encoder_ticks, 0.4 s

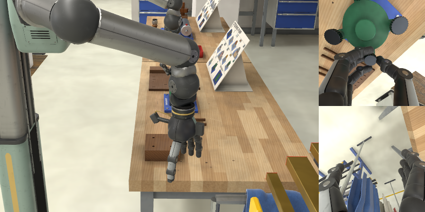R joints 104 65 -125 102 -66 2 61, 476 -414 191, 1 3 -100, 43 90 3, 122, tips 0 -71 144, 23 69 147, 0 69 147, -23 69 147. L joints 76 70 -94 96 -73 -7 147, 465 446 148, 0 0 -100, -85 -53 0, 21, tips 0 17 144, 23 -6 142, 0 -22 146, -23 -5 142. Torso joints 918. Base. Camera 415 -1407 806, 0 91 -41, 100 1 1
3237,2792,630,3212,1292,2072,2740,122,0,-71,144,23,69,147,0,69,147,-23,69,147,2911,2840,975,3140,1218,1971,3724,21,0,17,144,23,-6,142,0,-22,146,-23,-5,142,918,0,0,2048

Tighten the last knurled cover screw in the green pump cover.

3238,2791,631,3212,1290,2073,2741,122,0,-70,145,23,69,147,0,69,147,-23,69,147,2948,2839,927,3135,1235,1985,3139,6,0,5,139,23,-10,144,0,-7,143,-23,-9,144,917,0,0,2048
